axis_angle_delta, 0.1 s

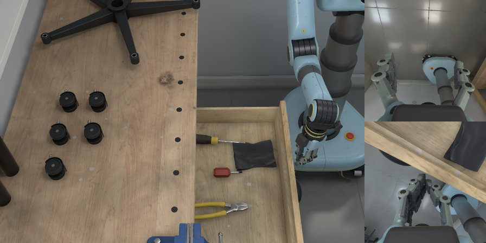R 550 -229 84, 7 -15 -99, -87 -50 1, 0. L 615 241 204, -1 0 -100, 0 -100 0, 104. Camera 1361 -504 1362, -60 -7 -80, -3 100 -6

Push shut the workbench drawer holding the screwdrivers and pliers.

right position: 0.0 -2.7 -1.2; rotation: -0.80 -0.60 0.01 4.7; gripper: 0.0
left position: 0.0 0.1 0.0
